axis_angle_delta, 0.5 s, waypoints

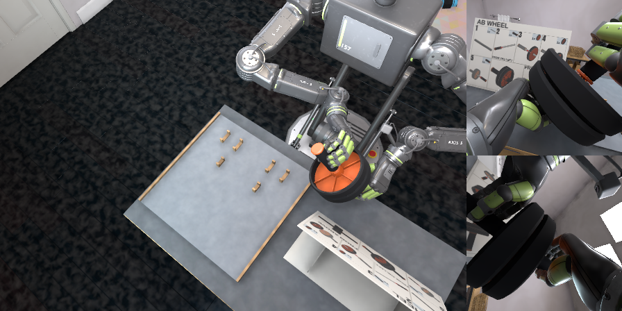R 483 127 228, 99 -2 -13, 8 86 51, 24, tips 15 27 124, 21 65 126, 4 66 125, -13 66 122, -27 63 109. L 455 210 107, 44 -57 -69, -86 -48 -16, 25, tips 16 -25 124, 21 -66 125, 5 -66 125, -12 -66 122, -28 -63 109. Base. Camera 941 250 1156, -30 -34 -89, -62 78 -8

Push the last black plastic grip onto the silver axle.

right position: 0.3 -0.9 -4.0; rotation: 0.80 0.42 -0.43 31.5; gripper: 0.9; thumb: -0.1 3.3 -1.3; index: -0.1 -1.9 -0.6; middle: 0.0 -1.0 -0.4; ring: 0.1 -0.6 -0.2; little: 0.0 0.0 0.0
left position: 0.8 3.8 1.9; rotation: 0.80 0.42 -0.42 31.7; gripper: 1.1; thumb: 0.3 -3.4 -1.3; index: -0.1 1.9 -0.7; middle: 0.0 1.1 -0.4; ring: 0.0 0.4 -0.1; little: 0.0 0.0 0.0
base: 0.0 0.0 0.0
